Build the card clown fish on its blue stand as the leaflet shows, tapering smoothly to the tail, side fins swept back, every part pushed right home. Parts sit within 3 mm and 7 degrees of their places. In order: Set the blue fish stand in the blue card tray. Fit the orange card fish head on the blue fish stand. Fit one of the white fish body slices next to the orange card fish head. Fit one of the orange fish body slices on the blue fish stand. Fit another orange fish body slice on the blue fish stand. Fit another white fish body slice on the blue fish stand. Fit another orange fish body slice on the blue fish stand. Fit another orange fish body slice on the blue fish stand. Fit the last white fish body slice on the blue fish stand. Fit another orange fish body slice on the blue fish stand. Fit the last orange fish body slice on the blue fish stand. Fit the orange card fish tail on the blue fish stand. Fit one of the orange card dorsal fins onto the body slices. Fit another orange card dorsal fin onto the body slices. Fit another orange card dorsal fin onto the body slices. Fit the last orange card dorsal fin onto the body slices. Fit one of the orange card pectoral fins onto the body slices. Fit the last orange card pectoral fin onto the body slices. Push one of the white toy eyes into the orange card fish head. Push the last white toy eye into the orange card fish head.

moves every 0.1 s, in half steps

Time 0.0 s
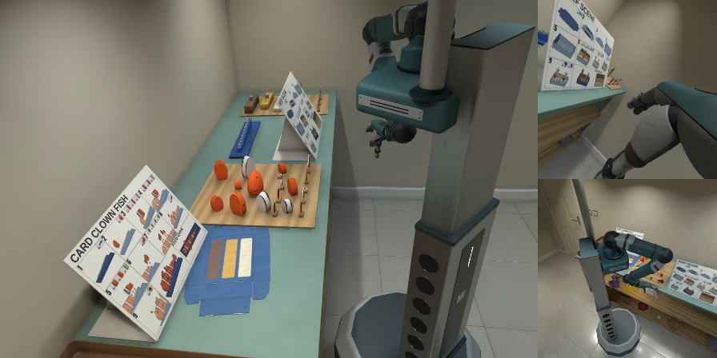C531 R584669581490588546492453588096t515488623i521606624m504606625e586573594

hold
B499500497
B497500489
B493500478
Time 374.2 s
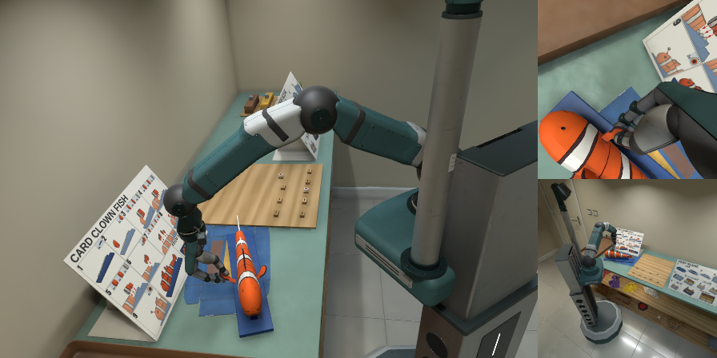C531 R456675428567574511427568487000t515540624i524552625m507552625e519574437

R508504506499500506500
R509504505500500504500
R509506505
R508506502
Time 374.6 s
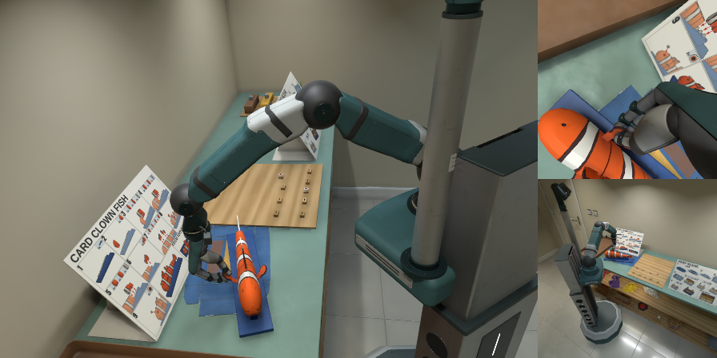C531 R457676429565576510425565487000t515540624i524552625m507552625e520572438

R508506502
R508506502
R508506502
R506504501
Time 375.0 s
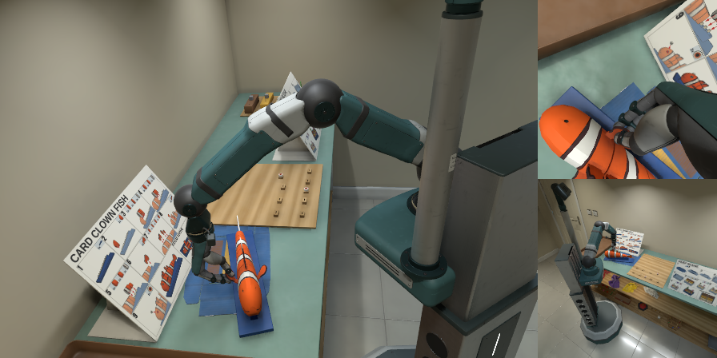C531 R459677429565576510425565487000t515540624i524552625m507552625e521571438

hold
R500500500
hold
hold
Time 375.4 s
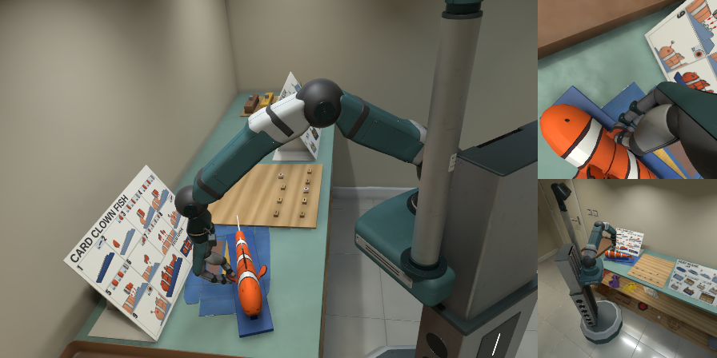C531 R459678429565576510425565487000t515540624i524552625m507552625e521571438

hold
Rt501514494i498493497m499492496
Rt500504499i499498499m500498499
Rt500499500i500501500m500501500
Rt500497500i500504500m500504500
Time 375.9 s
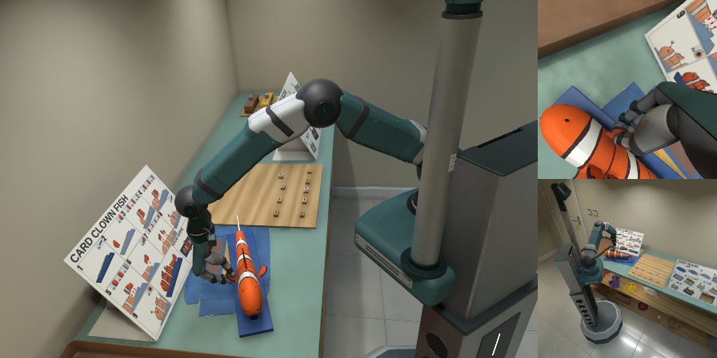C531 R459678429565576510425565487001t515538624i524553625m507553626e521571438

Rt500495500i501506500m500506500
Rt500488500i501513500m500513500
Rt500492500i500510500m500510500
Ri499506500
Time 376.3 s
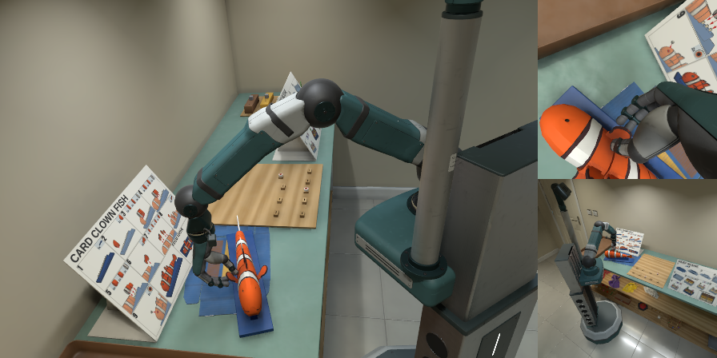C531 R459678429565576510425565487021t515528624i525565625m507565625e521571438

Rm500501500
hold
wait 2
R497498501
R491492500
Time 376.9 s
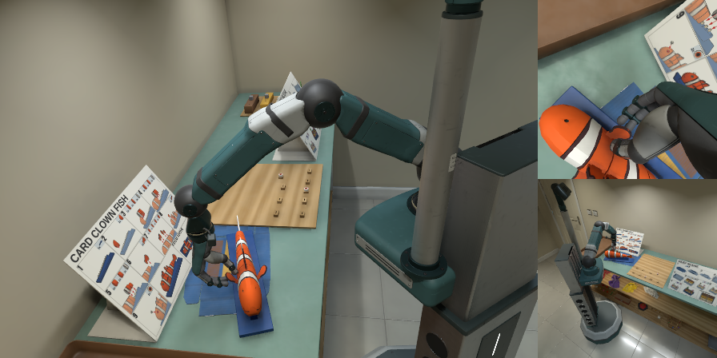C531 R459677429565576510425565487022t515528624i524565625m507565625e521571438

R486486497
R479480496
R476478494
R486486497
